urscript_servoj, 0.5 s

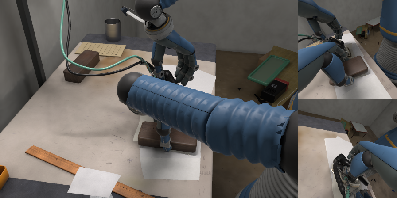R joints 126 -19 26 66 -19 -86 172, 652 -13 915, 13 9 -99, -67 -73 -15, 45, tips 35 64 195, 34 143 194, 8 128 198, -23 126 194. L joints 99 45 67 90 -44 -57 -60, 606 191 834, -18 -3 -98, -2 100 -2, 82, tips 26 -20 198, 37 -127 200, 7 -128 199, -22 -129 193. Torso joints 187. Camera 532 898 1497, 16 -79 -60, -98 -19 0
servoj([2.1941, -0.3249, 0.4496, 1.1500, -0.3397, -1.5055, 3.0010]) # right
rq_move(180) # right
set_thumb([0.035, 0.064, 0.195]) # right
set_index([0.034, 0.143, 0.194]) # right
set_middle([0.008, 0.128, 0.198]) # right
set_ring([-0.023, 0.126, 0.194]) # right
servoj([1.7296, 0.7892, 1.1665, 1.5793, -0.7630, -0.9984, -1.0464]) # left
rq_move(120) # left
set_thumb([0.026, -0.020, 0.198]) # left
set_index([0.037, -0.127, 0.200]) # left
set_middle([0.007, -0.128, 0.199]) # left
set_ring([-0.022, -0.129, 0.193]) # left
set_torso([0.187])

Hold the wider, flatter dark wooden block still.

servoj([2.2539, -0.3172, 0.4516, 1.1485, -0.3178, -1.5618, 2.9870]) # right
rq_move(188) # right
set_thumb([0.032, 0.065, 0.194]) # right
set_index([0.037, 0.135, 0.197]) # right
set_ring([-0.023, 0.126, 0.193]) # right
servoj([1.7302, 0.7898, 1.1665, 1.5815, -0.7639, -0.9963, -1.0461]) # left
rq_move(144) # left
set_thumb([0.027, -0.057, 0.192]) # left
set_index([0.036, -0.107, 0.197]) # left
set_middle([0.007, -0.117, 0.197]) # left
set_ring([-0.022, -0.125, 0.193]) # left
